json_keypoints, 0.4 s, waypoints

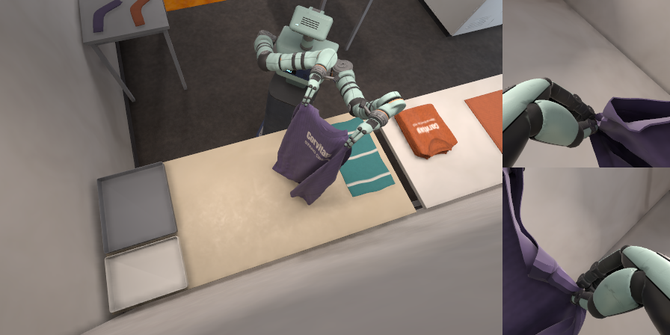R 515 126 614, 70 -7 -71, 70 -6 71, 0, tips 15 38 103, 19 48 106, 5 44 104. L 655 327 670, 66 -24 -71, -66 24 -71, 0, tips 15 -43 102, 19 -50 107, 7 -43 104. Base. Camera 1140 145 1430, -32 -12 -94, -41 91 3
{"right": {"points": [430.1, 133.6, 699.0, 507.6, 126.4, 607.1, 521.7, 125.1, 621.3], "thumb": [15.1, 37.5, 103.0], "index": [19.3, 48.0, 106.0], "middle": [5.3, 44.1, 104.3]}, "left": {"points": [574.8, 356.3, 754.6, 648.0, 329.7, 662.7, 661.2, 324.9, 676.8], "thumb": [14.8, -42.7, 101.6], "index": [19.0, -50.4, 106.8], "middle": [6.5, -43.4, 104.4]}, "base": [0.0, 0.0, 0.000]}

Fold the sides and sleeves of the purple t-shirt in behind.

{"right": {"points": [428.4, 135.3, 699.5, 506.0, 128.0, 607.7, 520.1, 126.7, 621.9], "thumb": [17.9, 66.3, 85.5], "index": [15.9, 23.6, 92.6], "middle": [4.5, 35.3, 99.6]}, "left": {"points": [573.1, 358.2, 755.0, 646.4, 331.5, 663.2, 659.6, 326.7, 677.4], "thumb": [16.9, -67.2, 85.8], "index": [16.1, -22.9, 92.5], "middle": [4.6, -34.1, 98.4]}, "base": [-0.1, 0.2, 0.000]}
